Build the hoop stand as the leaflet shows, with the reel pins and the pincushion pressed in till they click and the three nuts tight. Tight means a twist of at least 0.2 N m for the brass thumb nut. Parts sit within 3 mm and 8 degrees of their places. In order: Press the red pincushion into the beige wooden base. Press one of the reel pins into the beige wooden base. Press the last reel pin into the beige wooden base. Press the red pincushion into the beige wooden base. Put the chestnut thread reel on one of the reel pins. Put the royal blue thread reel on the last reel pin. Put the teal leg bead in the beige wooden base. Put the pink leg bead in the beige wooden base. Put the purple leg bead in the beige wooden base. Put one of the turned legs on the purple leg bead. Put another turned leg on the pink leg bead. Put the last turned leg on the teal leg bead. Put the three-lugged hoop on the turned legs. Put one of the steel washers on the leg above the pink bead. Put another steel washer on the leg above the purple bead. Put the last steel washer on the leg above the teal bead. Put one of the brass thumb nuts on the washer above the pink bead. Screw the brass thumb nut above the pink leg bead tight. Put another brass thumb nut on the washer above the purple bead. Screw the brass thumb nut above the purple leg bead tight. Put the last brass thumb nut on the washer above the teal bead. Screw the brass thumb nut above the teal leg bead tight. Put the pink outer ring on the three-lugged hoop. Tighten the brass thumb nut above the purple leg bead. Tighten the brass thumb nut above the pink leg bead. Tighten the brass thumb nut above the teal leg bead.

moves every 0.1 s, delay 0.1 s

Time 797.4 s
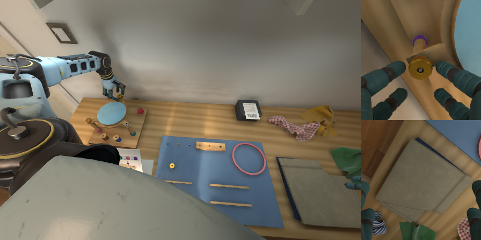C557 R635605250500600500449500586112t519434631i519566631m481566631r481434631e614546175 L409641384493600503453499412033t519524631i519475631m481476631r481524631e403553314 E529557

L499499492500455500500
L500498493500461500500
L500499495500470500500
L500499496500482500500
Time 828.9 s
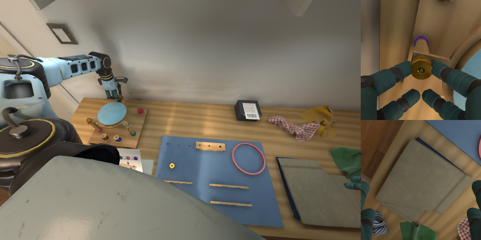C557 R635605250500600500449500586112t519434631i519566631m481566631r481434631e614546176 L409641382493600499508500400015t519516630i519485630m481492628r481509628e403554315 E529557

L500502501500513501500r500498500
L500502502500520500500i500509497m500502499
L500502503500523500500i500510497r500498499
L501502503500523500500t500494498m500502499
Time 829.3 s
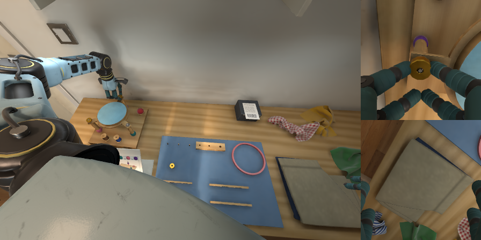C557 R635605250500600500449500586112t519434631i519566631m481566631r481434631e614546176 L409641382492600500495500400014t519515630i519484630m481493628r481508628e403554315 E529557

L502502503500523501500
L502502502500518501500
hold
hold
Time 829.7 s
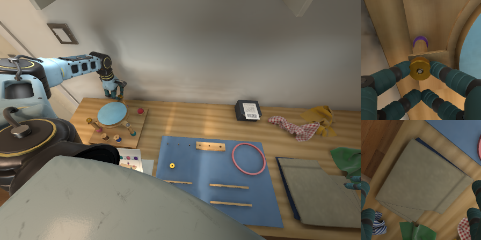C557 R635605250500600500449500586112t519434631i519566631m481566631r481434631e614546176 L410642384493600502468500405014t519514630i519484631m481494628r481507628e403554315 E529557

L500501500
hold
hold
L500501500500508500500
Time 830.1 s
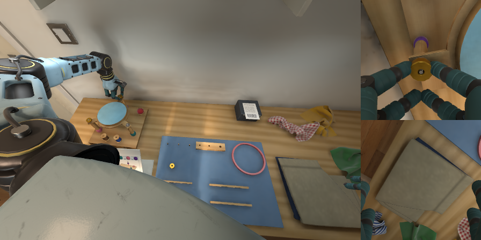C557 R635605250500600500449500586112t519434631i519566631m481566631r481434631e614546176 L410641384492600502465500406014t519515630i519484630m481494628r481507628e403554315 E529557

L500501502500516500500
L500501502500522500500
L501501502500522500500
L501501501500516500500
